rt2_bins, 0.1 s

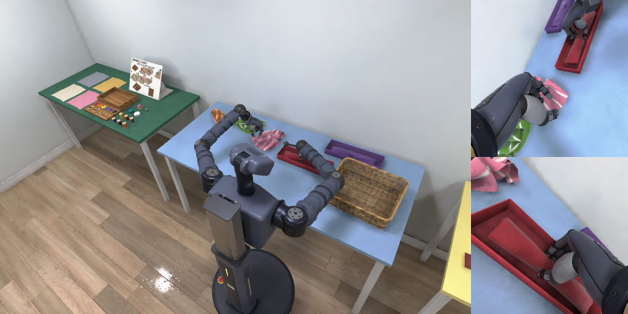R 673 14 34, 1 0 -100, 99 16 1, 23, tips 18 17 126, 22 57 127, 3 54 127, -13 51 122, -27 49 109. L 598 309 163, -7 5 -100, -77 64 9, 12, tips 15 -28 125, 15 -66 125, 6 -43 74, -10 -40 66, -22 -39 59. Base. Camera -576 -513 1336, 55 48 -69, 58 -81 -10

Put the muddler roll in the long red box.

0 127 128 126 128 130 128 232 128 128 128 128 128 128 128 128 128 128 128 128 128 128 128 128 128 128 128 128 128 223 128 128 128 128 128 128 128 128 128 128 128 128 128 128 128 128 128 128
